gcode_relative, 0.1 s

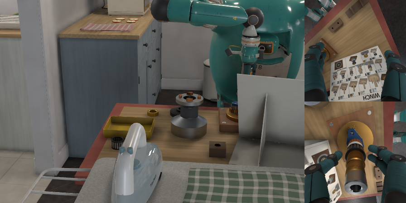R 407 -149 143, 0 0 -100, -93 36 0, 56, tips 0 -37 145, 12 36 146, -12 36 147. L 479 151 303, 0 0 -100, 75 67 0, 126, tips 0 75 145, 12 -74 147, -12 -74 147. Camera 1777 -532 610, -93 4 -35, 4 100 0

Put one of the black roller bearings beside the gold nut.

T1 G91 G1 X0.0 Y0.0 Z0.0 A0.0 B0.0 C0.0 S54.0
T1 M100 (thumb) 0.0 2.7 0.3
T1 M100 (index) 0.0 -2.2 0.0
T1 M100 (middle) 0.0 -2.2 0.0
